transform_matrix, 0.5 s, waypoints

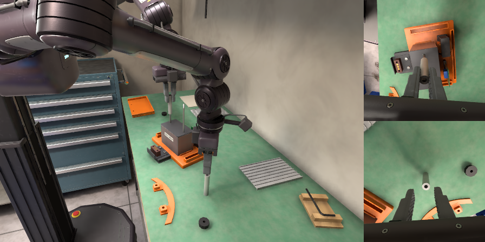R 529 -308 929, 0 0 -100, -34 -94 0, 32. L 459 -21 1022, 0 0 -100, 98 19 0, 13. Base. Camera 373 -787 1329, 15 87 -46, 99 -17 0
right matrix: 0.939 -0.343 0.000 0.529 -0.343 -0.939 0.001 -0.308 -0.001 -0.001 -1.000 0.929; gripper: 0.032
left matrix: -0.189 0.982 0.002 0.459 0.982 0.189 0.001 -0.021 0.001 0.002 -1.000 1.022; gripper: 0.013
base: 0.000 0.000 0.000

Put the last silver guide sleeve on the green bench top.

right matrix: 0.940 -0.342 -0.001 0.529 -0.342 -0.940 0.002 -0.309 -0.002 -0.002 -1.000 0.929
left matrix: -0.188 0.982 0.003 0.459 0.982 0.188 0.003 -0.019 0.003 0.004 -1.000 1.109; gripper: 0.008
